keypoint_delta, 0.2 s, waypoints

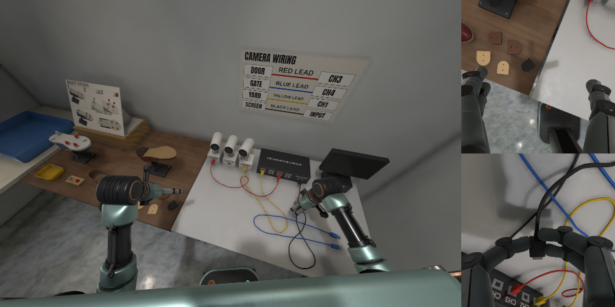R 319 720 283, -7 99 9, -83 -1 -56, 12, tips 0 -17 130, 12 8 130, -12 14 131. L -272 550 276, -3 91 42, 100 0 6, 126, tips 0 75 145, 12 -74 147, -12 -74 147. Base. Camera 786, 0 76 65, 100 0 0

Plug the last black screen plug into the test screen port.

R498499500490500494510500506t500515491i500488493m500487494 L498500501499501498499501498i500500500m500500500 B496470484
